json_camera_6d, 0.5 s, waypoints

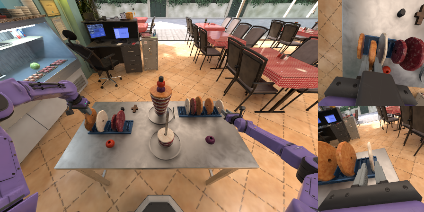R 516 42 831, -1 -39 92, 100 -1 1, 23. L -465 43 695, 1 60 80, 100 2 -3, 16. Base. Head 0 45. Camera 718, 0 -71 -70
{"right": {"position": [0.516, 0.042, 0.831], "rotation": [-0.006, -0.921, -0.389, 1.000, -0.009, 0.007], "gripper": 0.023}, "left": {"position": [-0.465, 0.043, 0.695], "rotation": [0.030, -0.803, 0.595, 0.999, 0.017, -0.027], "gripper": 0.016}, "base": [0.000, 0.000, 0.000], "head": [0.002, 0.781]}

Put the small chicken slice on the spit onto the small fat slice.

{"right": {"position": [0.516, 0.042, 0.831], "rotation": [-0.006, -0.921, -0.389, 1.000, -0.009, 0.007], "gripper": 0.023}, "left": {"position": [-0.418, -0.007, 0.625], "rotation": [0.126, -0.903, 0.411, 0.976, 0.040, -0.212], "gripper": 0.011}, "base": [0.000, 0.000, 0.000], "head": [0.003, 0.781]}
